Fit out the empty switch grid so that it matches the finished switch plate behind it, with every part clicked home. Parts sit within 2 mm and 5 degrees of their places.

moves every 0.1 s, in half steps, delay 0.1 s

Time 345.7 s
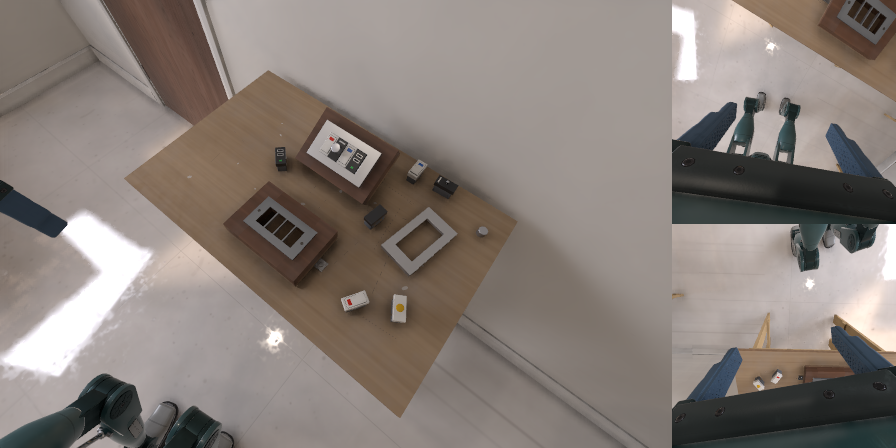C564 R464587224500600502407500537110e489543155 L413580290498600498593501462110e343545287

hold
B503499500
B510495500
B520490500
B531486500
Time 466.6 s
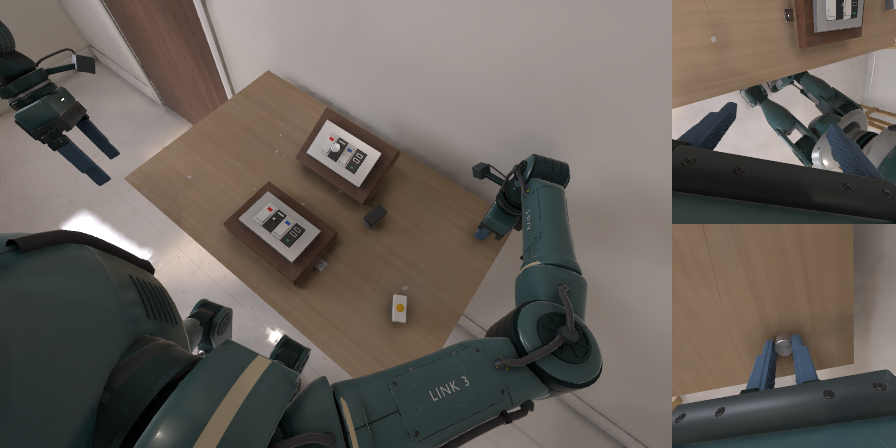C564 R587660323501600499560500580020e559589256 L403619332535588467541454422110e315580320

R462454500
R430458500
R414460499
R414458499
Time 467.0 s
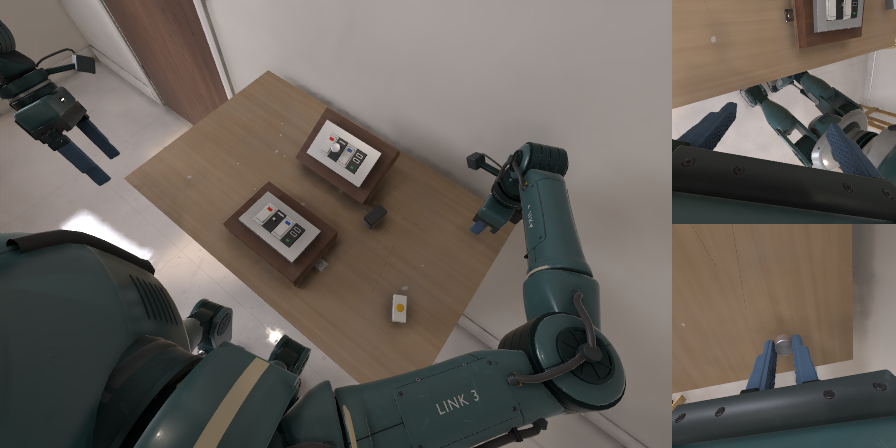C564 R579651323502600500560499580020e560586252 L403619332535588467541454422110e315580320

R414458499
R412460498e503478495
R408474498e501482498
R405488498e499494506
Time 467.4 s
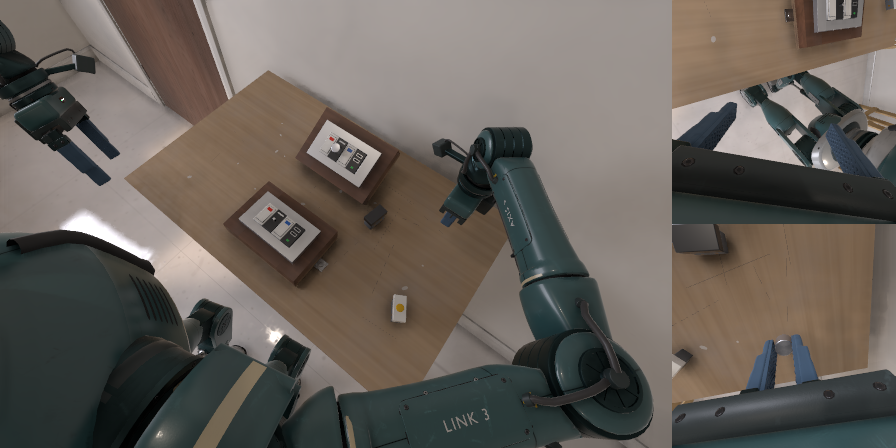C564 R559642323502600500560499580020e561581248 L403619332535588467541454422110e315580320

R405496498
R407496499
R407494499
R405494498
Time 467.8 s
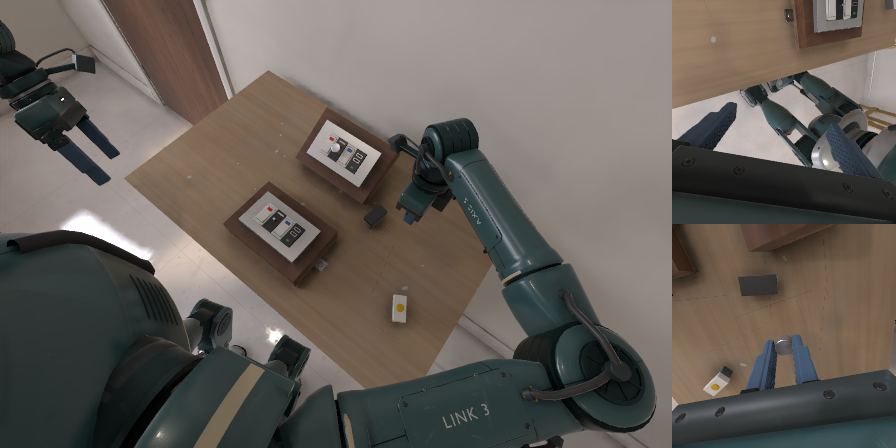C564 R538640323502600500560499580020e561581252 L403619332535588467541454422110e315580320

R405494498
R405494498
R407494499
R407494499
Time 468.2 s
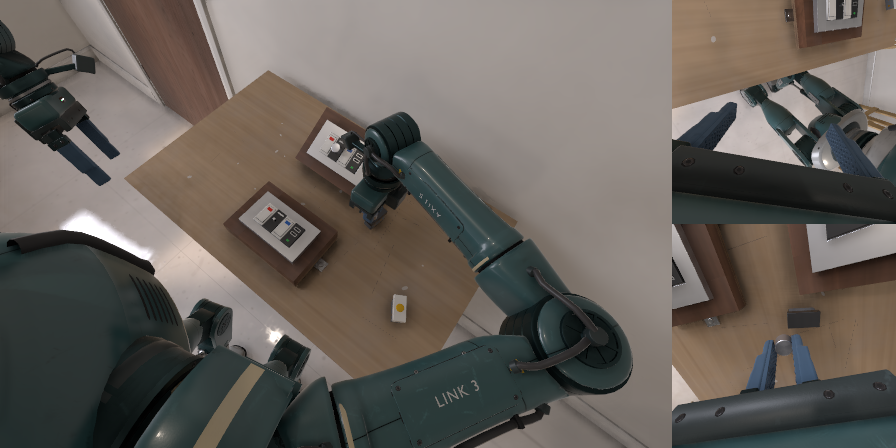C564 R520639322502600499560499580020e559582258 L403619332535588467541454422110e315580320

R407492499
R405492498e472490558
R403494497e465492561
R403494497
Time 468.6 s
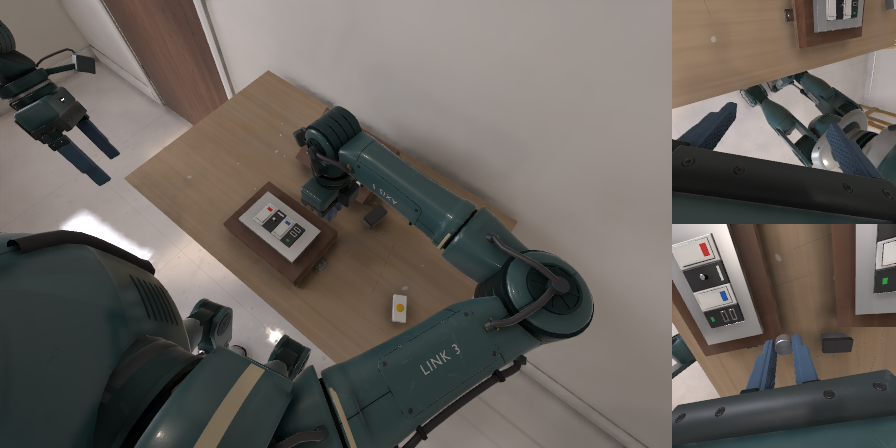C564 R498638322502600499560499580020e552581273 L403619332535588467541454422110e315580320

R405494498
R411496500
R437502499
R468508499
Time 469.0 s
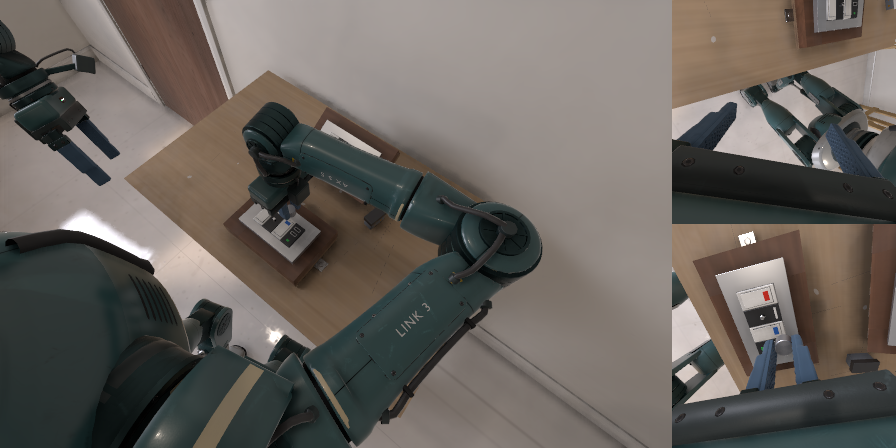C564 R478637322502600499560500580020e543581285 L403619332535588467541454422110e315579320

R486512501
R488514500
R486514501
R487512499
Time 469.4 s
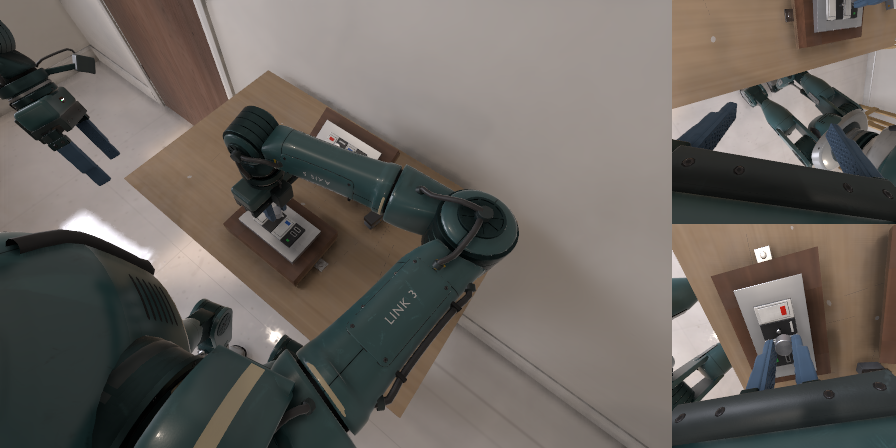C564 R475639322501600499560500580020e541582286 L403619332535588467541454422110e315579320

R493508500
hold
hold
hold
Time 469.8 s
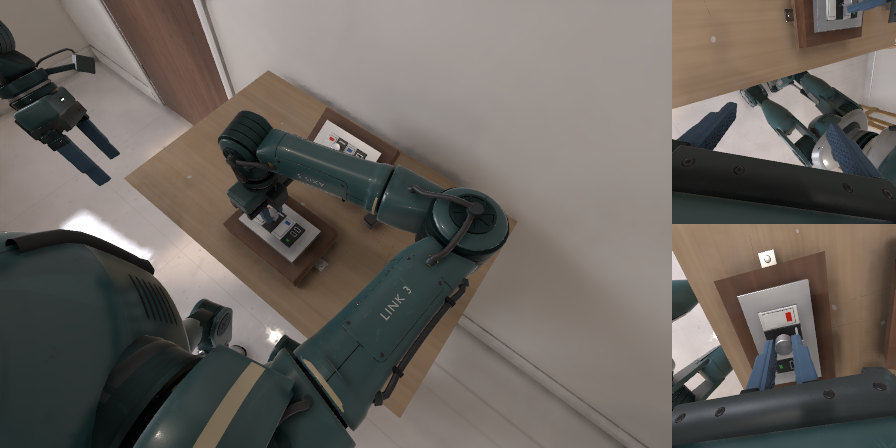C564 R473641322501600499560500580020e540583287 L403619332535588467541454422110e315579320

R501504498
R501508498
R500508500
R500506500
R500506500
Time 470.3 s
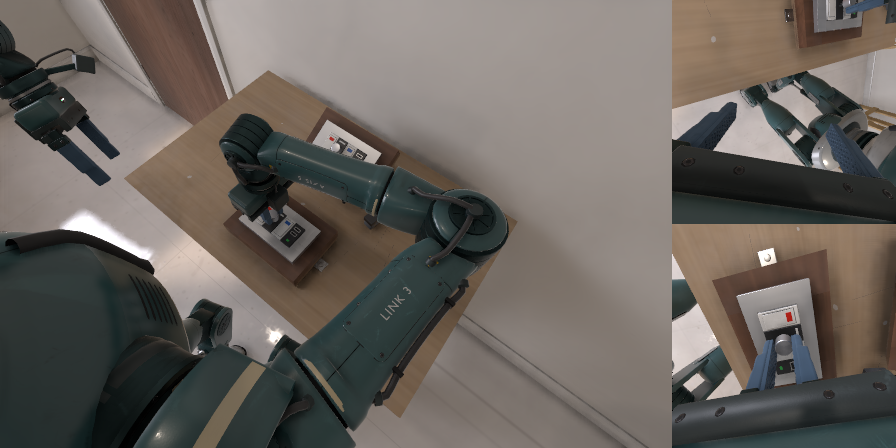C564 R473642322501600499560500580020e540584287 L403619332535588467541454422110e315579320

R500504500
R500502500
hold
hold
R500502500
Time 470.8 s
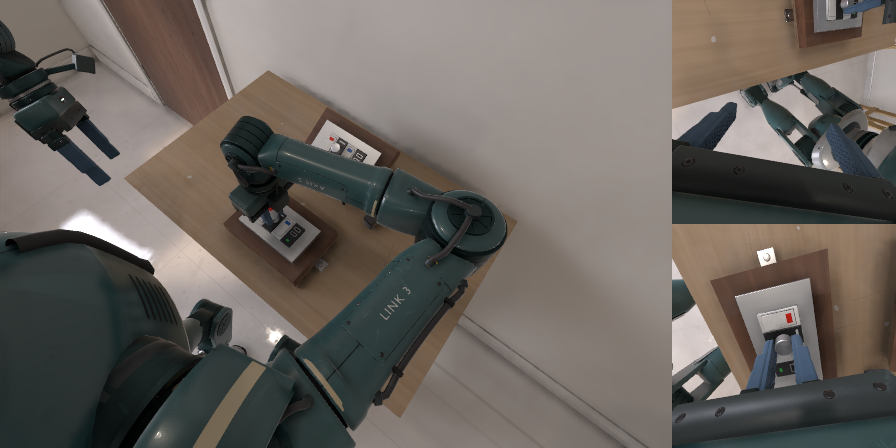C564 R473643322501600499560500580020e540585287 L403619332535588467541454422110e315579320

R500504500
R500506500
R500506500
hold
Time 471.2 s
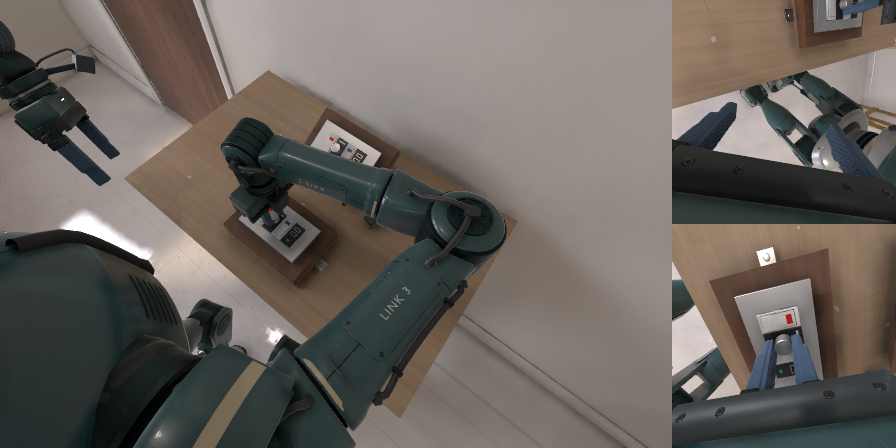C564 R473644322501600499560500580020e540585287 L403619332535588467541454422110e315579320

R500502500
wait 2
R500502500
hold
R500504500
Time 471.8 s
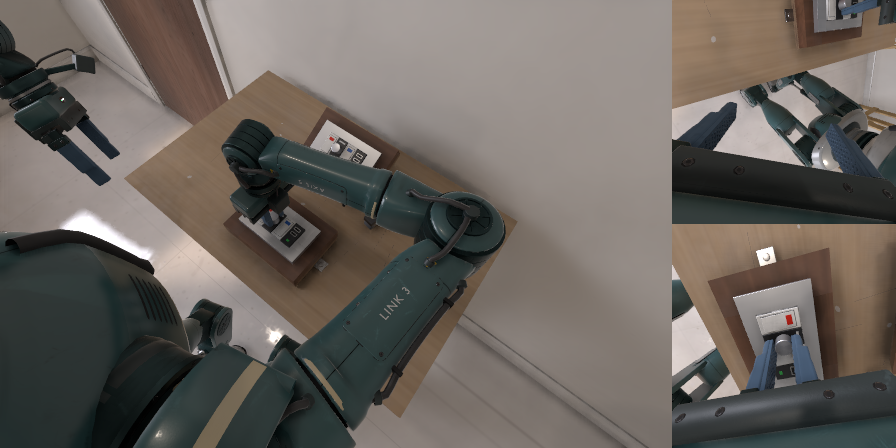C564 R473644322501600499560500580020e540585287 L403619332535588467541454422110e315579320

R500504500
R500504500
R500506500
hold
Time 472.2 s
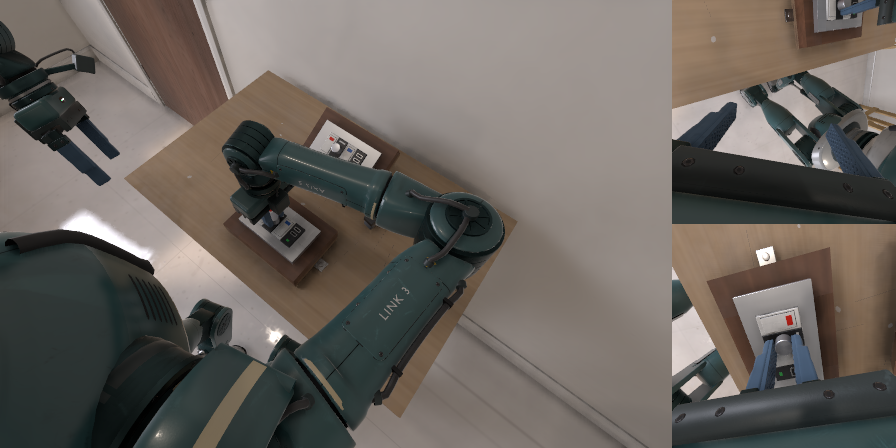C564 R473645322501600499560500580020e540586287 L403619332535588467541454422110e315579320

R500504500
hold
hold
R500506500
R500508500
R500510500
R500512500
R500514500
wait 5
R500510500
R500508500
R500506500
R500502500
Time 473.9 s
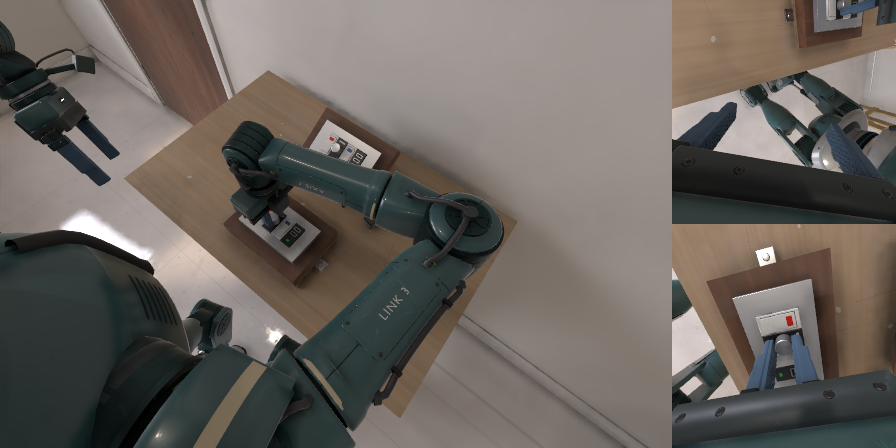C564 R473645322501600499560500580020e540586287 L403619332535588467541454422110e315579320

R500500500
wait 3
R500498500
hold
hold
R500500500
R500502500500500500535
hold
hold
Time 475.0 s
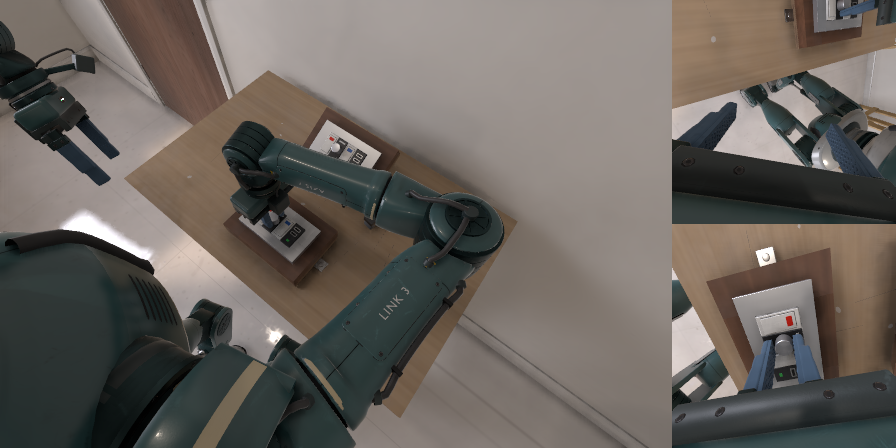C564 R473645322501600500560500580033e540586287 L403618332535588467541454422110e315579320

hold
hold
hold
R500498500498500499528
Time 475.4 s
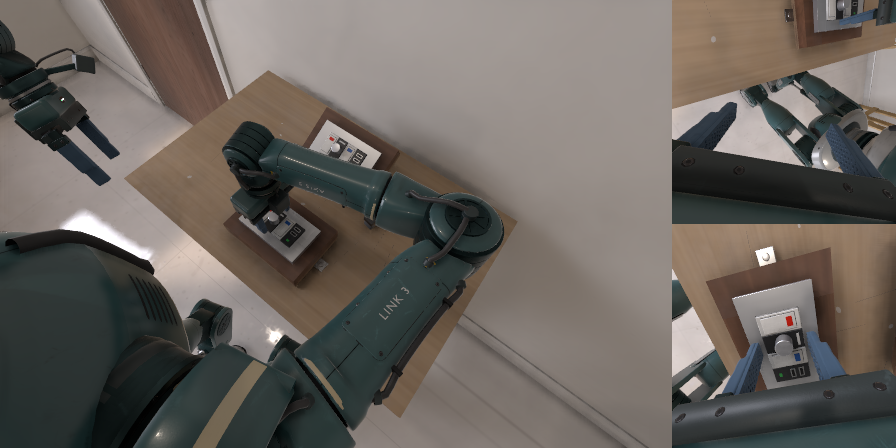C564 R473645322501600499560500580055e540586287 L403619332535588467541454422110e315579320

R500484500
R500470500
R500466500
R500468500
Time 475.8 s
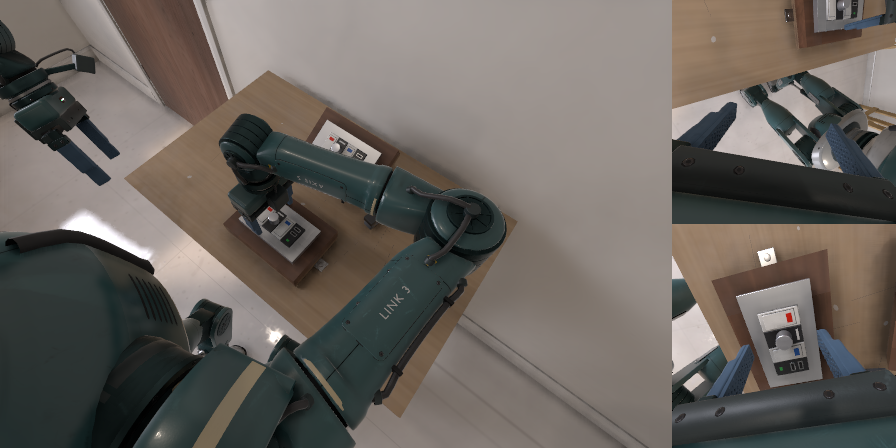C564 R473640322502600499560500580083e540583287 L403619332535588467541454422110e315579320

R500480500
hold
hold
hold
R511462493500500500527
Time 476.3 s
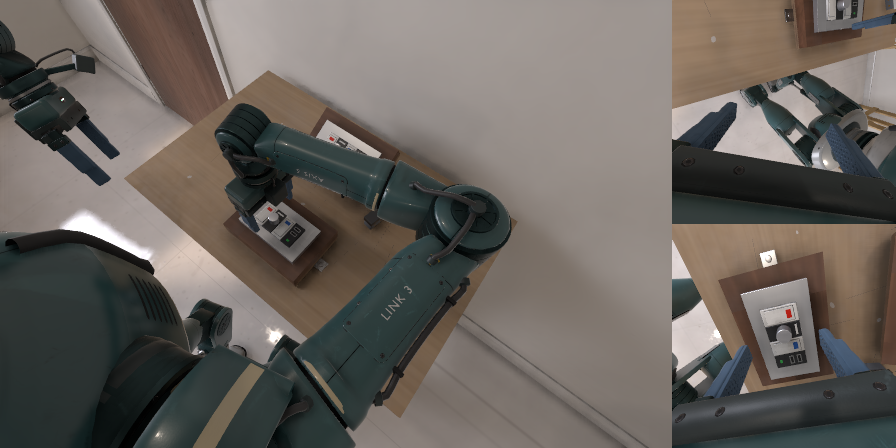C564 R473638322502600499560500580083e540582287 L403619332535588467541454422110e315579320

R526428481
R545434464
R560460452e549476439
R569472448500500500500e557482422
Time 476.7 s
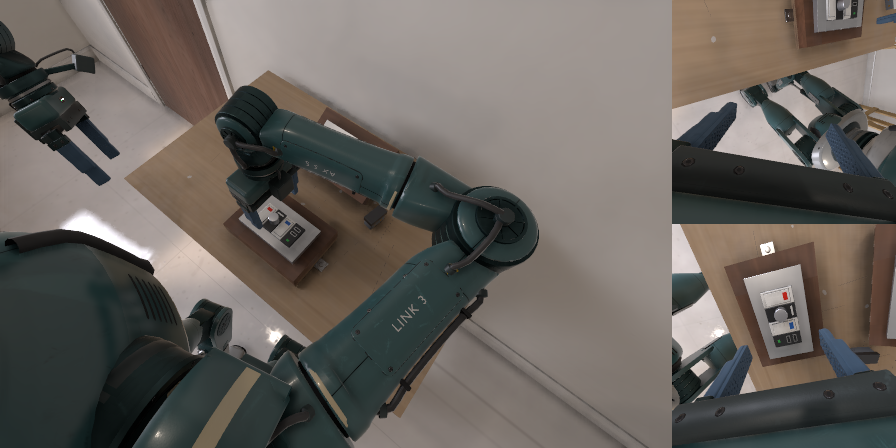C564 R480626316502600499560500580084e548576278 L403619332535587467541454422110e315579320

R570474447
R568474446
R568474446
R567474447
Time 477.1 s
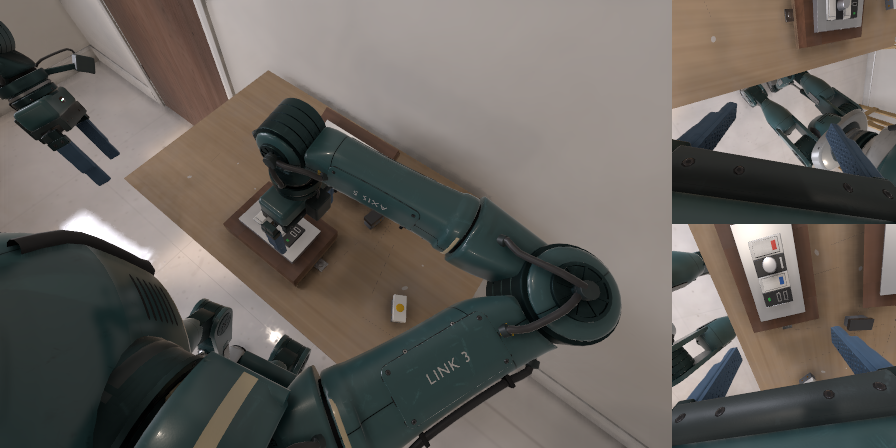C564 R493621306501600500560499580110e556574265 L403619332535587467541454422110e315580320

R567472447
R569472448
R564476452
R539486470
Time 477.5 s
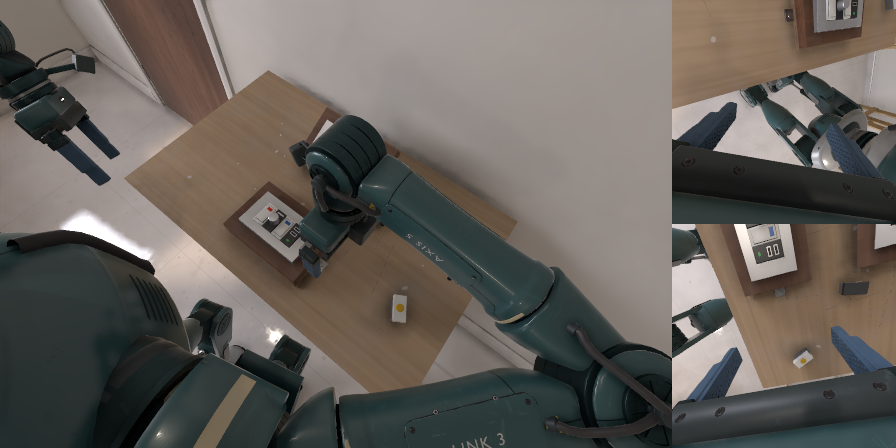C564 R509614294501600500560500580110e563574239 L403619332535587467541454422110e315580320

R513496489
hold
hold
hold
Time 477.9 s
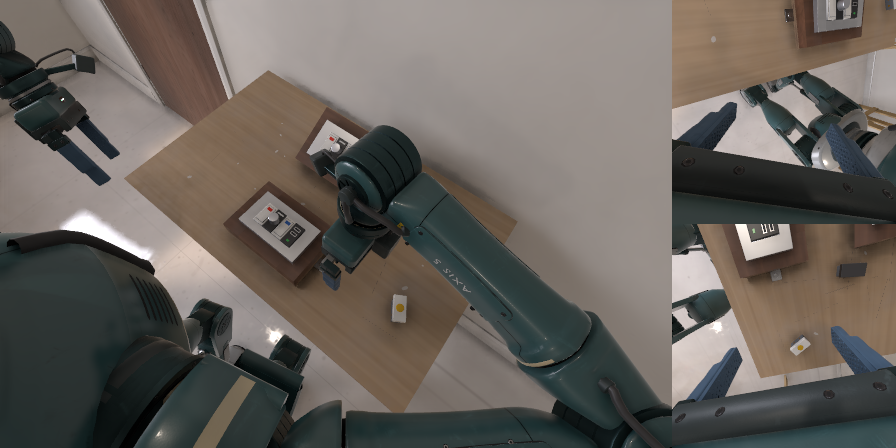C564 R513613291502600499560500580110e563574237 L403619332535587467541454422110e315580320

hold
hold
hold
hold
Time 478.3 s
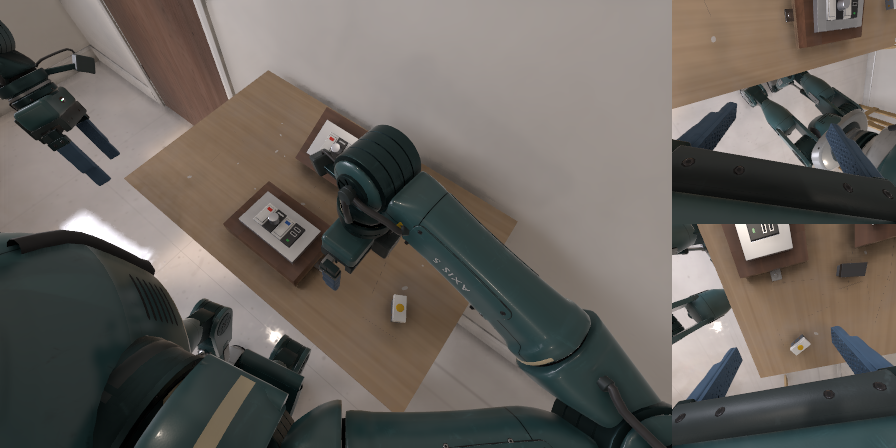C564 R513613291502600499560500580110e563574237 L403619332535588467541454422110e315580320

hold
hold
hold
hold
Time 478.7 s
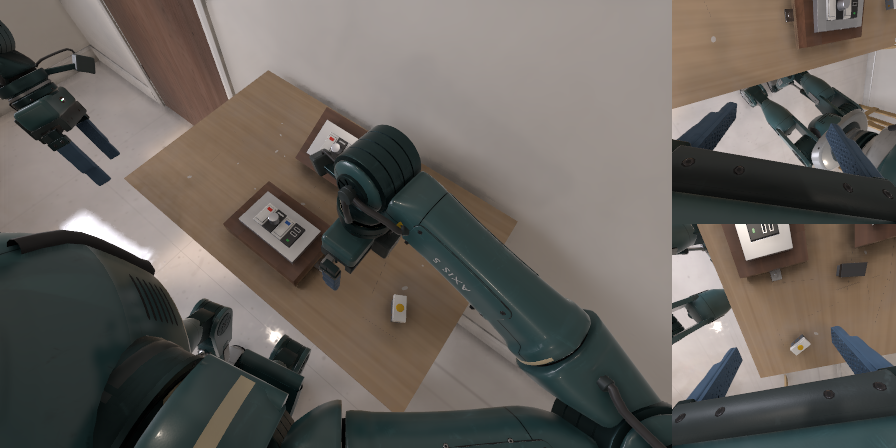C564 R513613291502600499560500580110e563574237 L403619332535588467541454422110e315580320

done
